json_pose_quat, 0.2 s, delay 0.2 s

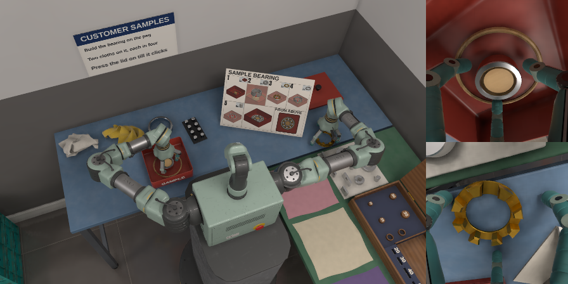R 312 -611 20, 0 0 -100, 69 73 0, 130, tips 0 -73 147, 63 37 147, -63 37 147. L 431 166 33, 0 0 -100, 0 -100 0, 79, tips 0 48 146, 41 -24 146, -41 -23 146. Base. Camera -448 269 1560, 50 -19 -84, -35 -94 1
{"right": {"position": [0.312, -0.611, 0.020], "rotation": [0.002, 0.369, 0.930, -0.001], "gripper": 0.130, "thumb": [0.000, -0.073, 0.147], "index": [0.063, 0.037, 0.147], "middle": [-0.063, 0.037, 0.147]}, "left": {"position": [0.431, 0.166, 0.033], "rotation": [0.002, 1.000, -0.001, 0.001], "gripper": 0.079, "thumb": [0.000, 0.048, 0.146], "index": [0.041, -0.024, 0.146], "middle": [-0.041, -0.023, 0.146]}, "base": [0.000, 0.000, 0.000]}

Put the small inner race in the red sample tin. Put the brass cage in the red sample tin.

{"right": {"position": [0.313, -0.612, 0.019], "gripper": 0.119, "thumb": [0.000, -0.069, 0.147], "index": [0.058, 0.033, 0.147], "middle": [-0.058, 0.033, 0.147]}, "left": {"position": [0.431, 0.166, 0.078], "gripper": 0.082, "thumb": [0.000, 0.049, 0.146], "middle": [-0.043, -0.025, 0.146]}}
